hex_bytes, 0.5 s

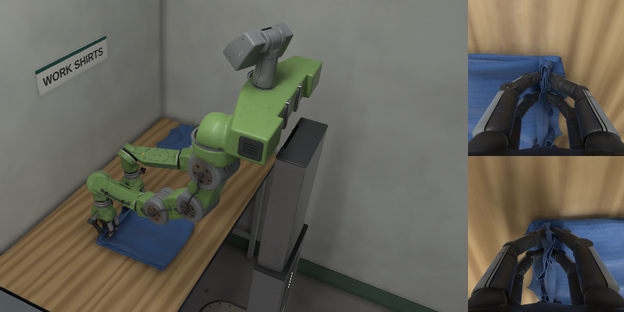R -305 1357 1454, 3 100 -1, 92 -4 -40, 0, tips 18 -4 146, 18 12 149, -18 8 149, -18 -8 146. L -381 1357 1279, 3 100 -1, -92 3 40, 0, tips 18 5 147, 18 -11 148, -18 -12 148, -18 4 146. Base. Camera 2195, 5 59 80, 100 -9 0

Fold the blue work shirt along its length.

7FA7307FD82D8037FFBCF80264487B800A058C6800A2B8C78005FF8B67FA8D37FF7C980D7FEBB87FF9BF8878005E78D38006038C8800A298C6800800800
